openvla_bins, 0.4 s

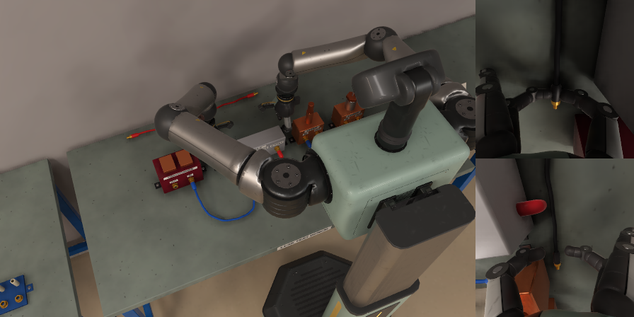R 167 -132 1669, 0 55 83, -30 -79 53, 28, tips 0 -24 129, 23 101 131, 0 22 131, -23 102 129. L -108 -38 1659, 0 54 84, 22 82 -52, 8, tips 0 15 128, 23 -94 137, 0 -10 129, -23 -91 138. Base. Camera 1372, -4 -54 -84

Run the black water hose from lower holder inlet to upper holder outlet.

128 128 128 128 128 128 57 128 128 128 128 128 128 128 128 128 128 128 128 122 117 122 126 130 127 0 128 128 128 128 128 128 128 128 128 128 129 128 128 128 128
